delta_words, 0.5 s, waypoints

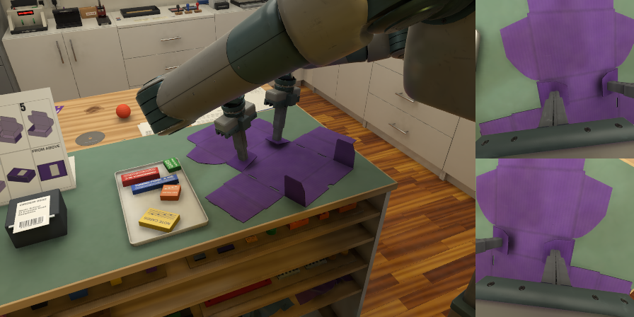R 114 632 1091, -12 99 -12, 69 16 70, 0. L -4 632 976, 12 99 12, 69 -17 70, 0. Base. Camera 662, -2 55 84, 100 3 0

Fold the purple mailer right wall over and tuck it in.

R right 46 up 42 away 47 tipaway 7 tipright 7 open 5 L left 44 up 43 near 45 tipnear 7 tipleft 7 open 5 B500500500
